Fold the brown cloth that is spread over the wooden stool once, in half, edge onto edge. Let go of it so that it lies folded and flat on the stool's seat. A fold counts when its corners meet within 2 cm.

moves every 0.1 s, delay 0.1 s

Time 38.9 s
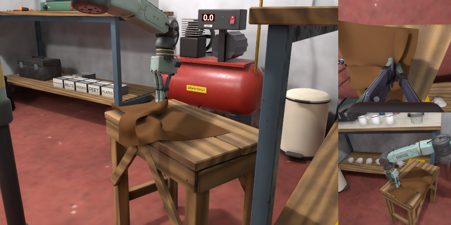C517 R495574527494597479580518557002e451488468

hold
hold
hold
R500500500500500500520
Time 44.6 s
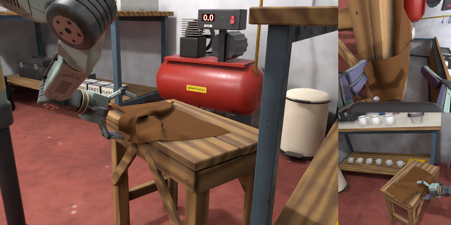C517 R469579490574542552534409524120e463501395

hold
hold
R498502499500500501497e502497503
R496503497499500502488e504493506
R494504496498500502500e503495505
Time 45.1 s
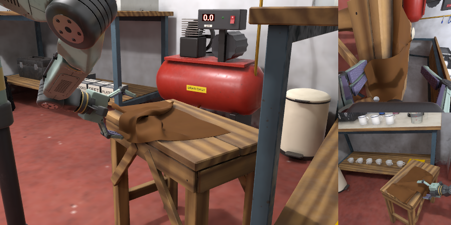C517 R468579489574543552535410524117e464500396

R494504496498500502481
R494503496499500502500
R494502495499500502477
R494501495498500503500
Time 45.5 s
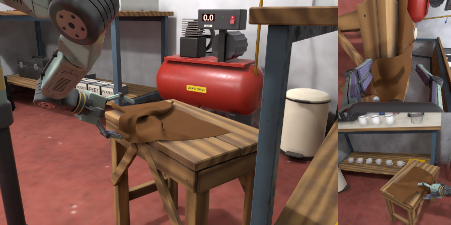C517 R465580488573546551538411526093e464500396

R494501495498500503479
R494501496498500502500
R494501496499500502477
R494500496499500502500
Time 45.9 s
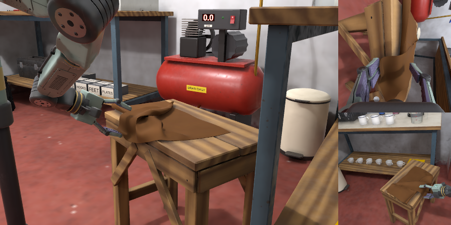C517 R463581486571550550541413529067e464499395

R493500495498500502479
R492500495498500502500
R493499495498500502477
R494499495499500502500
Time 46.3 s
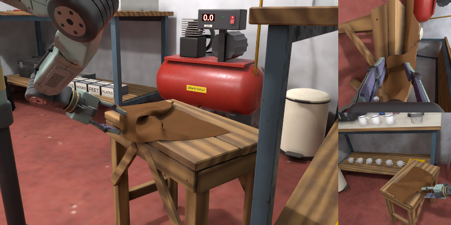C517 R460580484569553549543415530040e464498394

R494499495499500502479
R494499496498500503500
R495499496498500503483
R496499497
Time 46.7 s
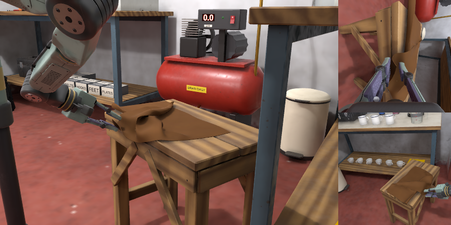C517 R457580482567556548546417532013e464497393

R497498498499500502495
hold
R500498500
R500499500
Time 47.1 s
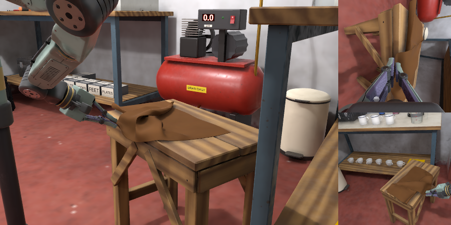C517 R456579481566559547548419533002e465496393

hold
hold
R500496500495500502500
R501490499490501506500
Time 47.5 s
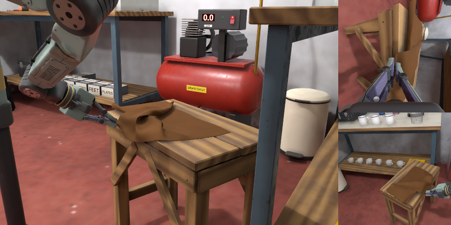C517 R456579481566559547548419534002e465495393

R502482498483502510500
R503477496478504514500
R508470494475507517500e507468508
R514466491476510519500e504471501
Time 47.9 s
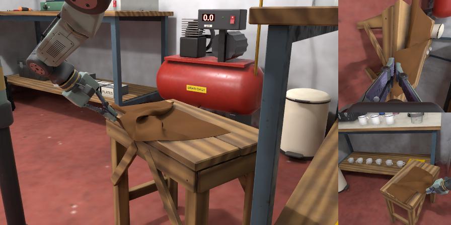C517 R458571480557578526561439550002e469481397

R523464488479514520500e503469499
R530463486482518519500
R536466485486521516500
R540472484490522512500
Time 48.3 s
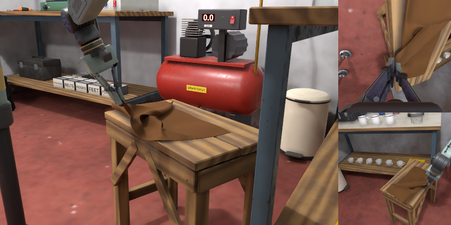C517 R467556475535594492584473547002e470470397

R545480483494522508500
R548486483496524505500
R549495483499525502500
R548504485500525500500e500505499
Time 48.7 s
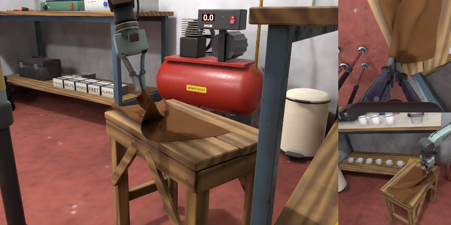C517 R486549468518595476597486518002e469468395

R548512487502524499500e500508501
R547516491504523498500e501512505
R545519494505522497500
R543521497506521496500
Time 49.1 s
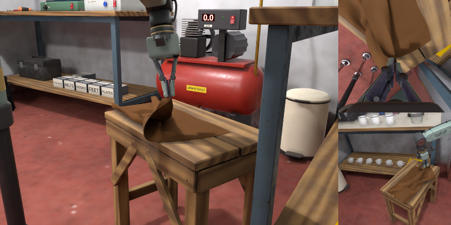C517 R506554463510596475598485484002e469473396

R541521500507519496500
R538520502507516496500
R535518504507513496500e500514512
R531517506507511496500e500511512
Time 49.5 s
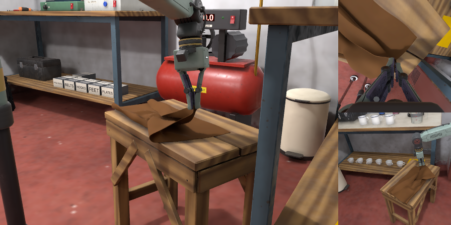C517 R522562463508598481589485457002e470481401

R527514507506509496500
R524512506506506496500
R519509505505504497500
R513506503503503498500
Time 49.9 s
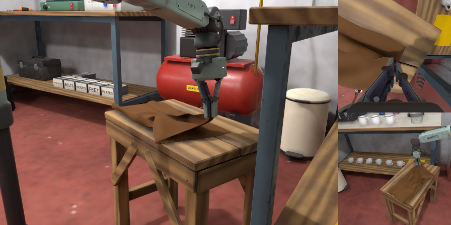C517 R533568465510599489583485446002e469485406

R505503503
R502501501501500499500
R501500500501500499500
hold
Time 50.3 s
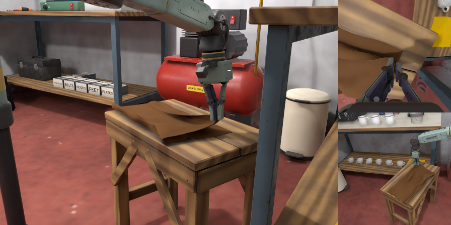C517 R535569465511599491581486444002e469486407

hold
hold
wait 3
R501502501
R503504502
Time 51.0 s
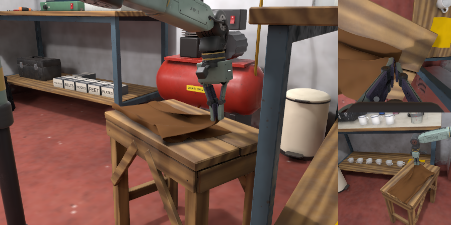C517 R536569466511599491581486444002e469486407

R505507503
R506509503
R506510503
R505510503
